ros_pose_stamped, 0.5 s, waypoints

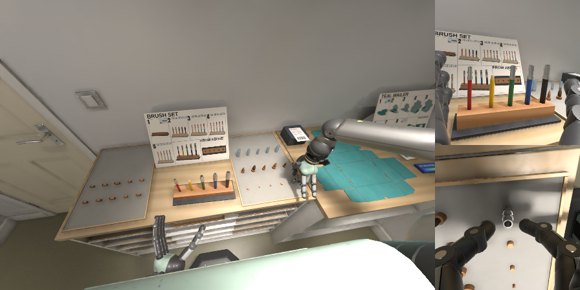R 431 -452 58, -1 0 -100, -100 -1 1, 26, tips 0 -23 145, 23 101 130, 0 21 147, -23 98 133. L 268 93 164, 90 -32 31, -33 -94 0, 126, tips 0 76 145, 23 -74 147, 0 -74 147, -23 -74 147. Base. Head -8 48. Camera 130 -14 699, 66 -9 -74, -14 -99 0
right_pose: {position: {x: 0.4308, y: -0.4521, z: 0.0578}, orientation: {x: 0.710, y: -0.704, z: -0.002, w: 0.004}}
right_gripper: {position: 0.0264}
right_thumb: {thumb_x: 0.0000, thumb_y: -0.0232, thumb_z: 0.1454}
right_index: {index_x: 0.0230, index_y: 0.1012, index_z: 0.1305}
right_middle: {middle_x: 0.0000, middle_y: 0.0209, middle_z: 0.1466}
right_ring: {ring_x: -0.0230, ring_y: 0.0984, ring_z: 0.1328}
left_pose: {position: {x: 0.2682, y: 0.0928, z: 0.1635}, orientation: {x: 0.579, y: -0.099, z: 0.797, w: 0.138}}
left_gripper: {position: 0.1261}
left_thumb: {thumb_x: 0.0000, thumb_y: 0.0757, thumb_z: 0.1448}
left_index: {index_x: 0.0230, index_y: -0.0736, index_z: 0.1470}
left_middle: {middle_x: 0.0000, middle_y: -0.0738, middle_z: 0.1468}
left_ring: {ring_x: -0.0230, ring_y: -0.0738, ring_z: 0.1468}
base: {forward: 0.0000, left: 0.0000, turn_left: 0.000}
head: {pan: -0.140, tilt: 0.839}

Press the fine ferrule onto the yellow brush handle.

right_pose: {position: {x: 0.4312, y: -0.4513, z: 0.0429}, orientation: {x: 0.709, y: -0.705, z: 0.001, w: 0.003}}
right_gripper: {position: 0.0258}
right_thumb: {thumb_x: 0.0000, thumb_y: -0.0225, thumb_z: 0.1446}
right_index: {index_x: 0.0230, index_y: 0.1032, index_z: 0.1292}
right_middle: {middle_x: 0.0000, middle_y: 0.0210, middle_z: 0.1466}
right_ring: {ring_x: -0.0230, ring_y: 0.1028, ring_z: 0.1285}
left_pose: {position: {x: 0.2684, y: 0.0934, z: 0.1637}, orientation: {x: 0.579, y: -0.099, z: 0.797, w: 0.138}}
left_thumb: {thumb_x: 0.0000, thumb_y: 0.0758, thumb_z: 0.1447}
left_index: {index_x: 0.0230, index_y: -0.0745, index_z: 0.1471}
left_middle: {middle_x: 0.0000, middle_y: -0.0734, middle_z: 0.1469}
left_ring: {ring_x: -0.0230, ring_y: -0.0734, ring_z: 0.1469}
base: {forward: 0.0000, left: -0.0001, turn_left: 0.000}
